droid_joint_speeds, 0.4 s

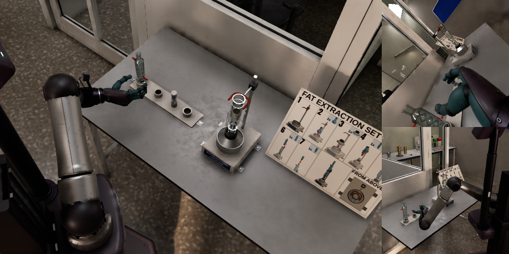R joints -86 63 1 81 92 -86 51, 322 540 142, 82 56 -12, 56 -83 0, 63, tips 15 8 124, 24 86 126, 7 86 125, -10 40 66, -21 39 60. Torso joints 525. Camera 186 -461 1313, 20 53 -83, 95 -30 3

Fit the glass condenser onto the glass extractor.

[0.00, 0.34, 0.03, -0.67, 0.00, -0.04, -0.32, 0.34, 0.000, 0.000, 0.000, 0.000, 0.000, 0.000, 0.000, 0.000, 0.000, 0.000, 0.000, 0.000, 0.000, 0.000, 0.000, 0.000]
